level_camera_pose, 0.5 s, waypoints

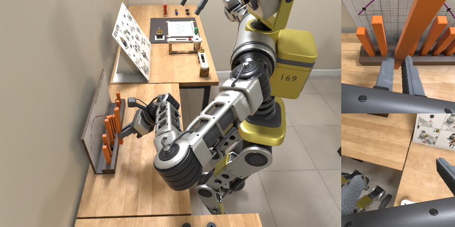R 85 392 1082, -51 82 -27, -47 -1 88, 110. L -169 648 578, -77 64 0, 12 15 98, 13. Base. Camera 769, 0 69 72, 100 0 0
R521598521449582473453499588110 L458662394423564500512515598013 B500500500

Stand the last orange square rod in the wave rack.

L452663394423564498497500600000
